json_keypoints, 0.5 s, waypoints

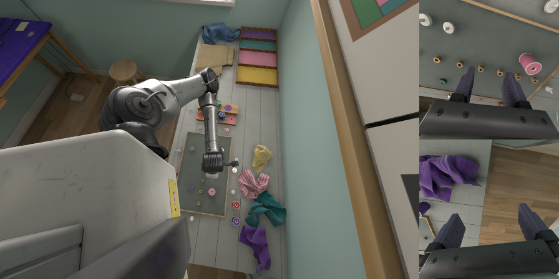R 293 -321 149, 0 0 -100, 0 -100 0, 94. L 205 162 113, 0 0 -100, -26 -97 0, 49. Head 79 69. Camera 171 55 815, 7 35 -93, 98 -20 0
{"right": {"points": [293.0, -321.4, 268.8, 293.0, -264.5, 148.8, 293.0, -378.5, 148.9]}, "left": {"points": [205.1, 161.9, 233.0, 196.2, 128.8, 113.0, 213.8, 195.0, 113.0]}, "head": [1.371, 1.200]}

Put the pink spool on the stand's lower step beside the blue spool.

{"right": {"points": [292.8, -321.7, 268.5, 292.8, -264.7, 148.5, 292.8, -378.7, 148.4]}, "left": {"points": [185.4, 65.0, 206.4, 176.3, 31.9, 86.5, 193.9, 98.1, 86.4]}}
